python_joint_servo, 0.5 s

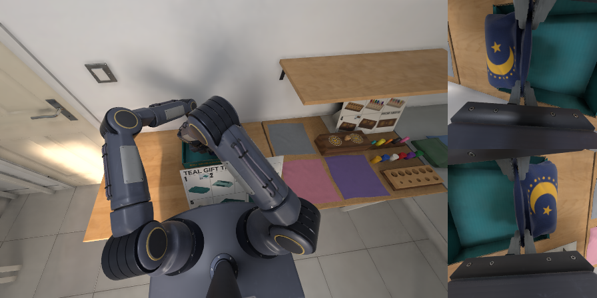R joints -48 70 -22 84 -21 48 51, 481 9 101, 14 -34 -93, -1 -94 34, 7. L joints 3 72 27 63 -32 54 -154, 598 9 101, -2 -34 -94, 1 94 -34, 7. Torso joints 589. Base. Head -8 58. Camera 43 -8 808, 52 -7 -85, -14 -99 0
right.servo_j([-0.833, 1.229, -0.390, 1.460, -0.372, 0.833, 0.893])
right.gripper.move(0.007)
left.servo_j([0.058, 1.254, 0.470, 1.095, -0.567, 0.934, -2.680])
left.gripper.move(0.007)
torso.move(0.589)
base.move(0.000, 0.000, 0.000)
head.move(-0.138, 1.011)

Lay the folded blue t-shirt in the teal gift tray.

right.servo_j([-0.833, 1.335, -0.353, 1.364, -0.340, 0.801, 0.933])
right.gripper.move(0.004)
left.servo_j([0.118, 1.273, 0.429, 1.110, -0.604, 0.902, -2.723])
left.gripper.move(0.005)
head.move(-0.140, 1.011)
